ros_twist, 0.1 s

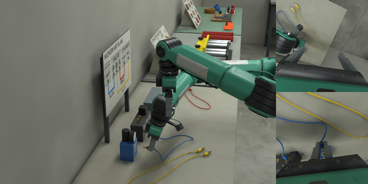R 685 59 69, 23 -5 -97, 19 98 0, 12. L 617 226 343, 0 0 -100, 0 100 0, 110. Base. Camera 632 1483 936, 7 -92 -39, -100 -7 -2

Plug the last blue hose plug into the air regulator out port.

right_twist: {linear: {x: 0.041, y: -0.007, z: -0.062}, angular: {x: 0.00, y: 0.00, z: 0.00}}
right_gripper: {position: 0.000}
left_twist: {linear: {x: 0.000, y: 0.000, z: 0.000}, angular: {x: 0.00, y: 0.00, z: 0.00}}
left_gripper: {position: 0.110}
cmd_vel: {linear: {x: 0.000, y: 0.000}, angular: {z: 0.00}}
